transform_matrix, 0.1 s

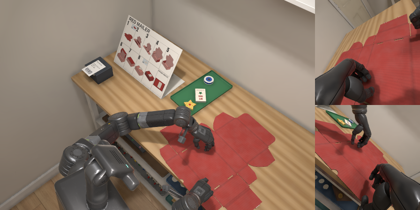R 434 -91 839, 20 6 -98, 94 26 21, 27, tips 16 17 107, 16 76 107, 6 44 74, -10 40 66, -21 39 60. L 594 70 834, 2 -2 -100, -64 76 -3, 20, tips 15 -29 124, 21 -64 125, 4 -65 125, -12 -65 122, -28 -67 110. Base. Camera 15 -392 2045, 36 51 -78, 81 -58 -1
right matrix: -0.261 0.945 0.199 0.434 0.965 0.255 0.055 -0.091 0.001 0.207 -0.978 0.839; gripper: 0.027; thumb: 0.016 0.017 0.107; index: 0.016 0.076 0.107; middle: 0.006 0.044 0.074; ring: -0.010 0.040 0.066; little: -0.021 0.039 0.060
left matrix: -0.765 -0.644 0.019 0.594 -0.644 0.765 -0.023 0.070 0.000 -0.030 -1.000 0.834; gripper: 0.020; thumb: 0.015 -0.029 0.124; index: 0.021 -0.064 0.125; middle: 0.004 -0.065 0.125; ring: -0.012 -0.065 0.122; little: -0.028 -0.067 0.110
base: 0.000 0.000 0.000

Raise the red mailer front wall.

right matrix: -0.263 0.944 0.200 0.434 0.965 0.257 0.054 -0.092 -0.001 0.207 -0.978 0.839; thumb: 0.016 0.017 0.106; little: -0.021 0.039 0.059
left matrix: -0.765 -0.644 0.019 0.594 -0.644 0.765 -0.023 0.070 0.000 -0.030 -1.000 0.828; index: 0.021 -0.064 0.126; little: -0.027 -0.067 0.110
